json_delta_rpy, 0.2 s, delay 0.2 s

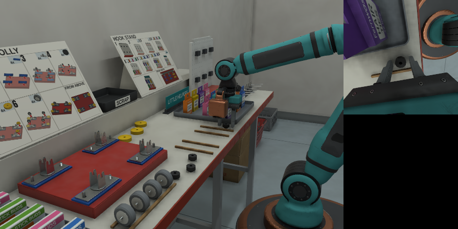R 369 -7 19, -1 0 -100, -100 2 1, 44. Base. Camera 38 1196 447, 41 -86 -30, -90 -43 -2

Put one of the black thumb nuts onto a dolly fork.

{"arm": {"position": {"x": 0.0, "y": 0.6, "z": 0.1}, "rotation": {"roll": 0.4, "pitch": -0.3, "yaw": 0.0}, "grip": 0.14}}
